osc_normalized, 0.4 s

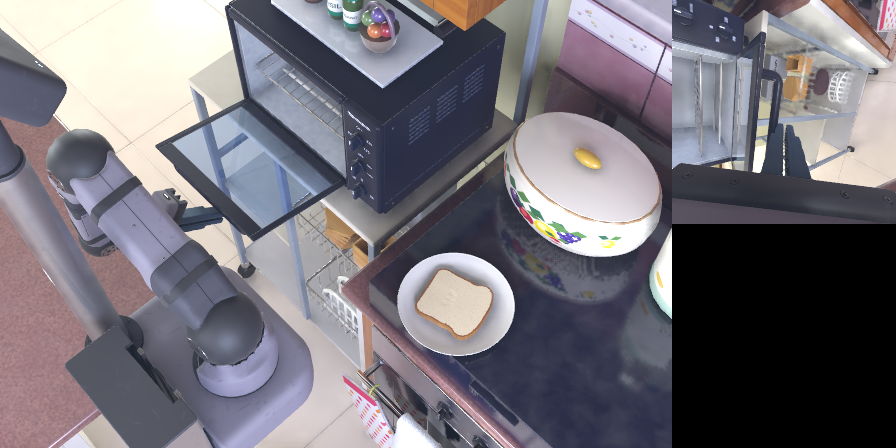R 252 349 34, 79 0 -61, -61 0 -79, 4. Camera -147 -548 1426, 33 43 -84, 74 -67 -5

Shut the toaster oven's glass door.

[0.137, -0.008, 0.494, 0.000, 0.142, -0.007, 0.89]
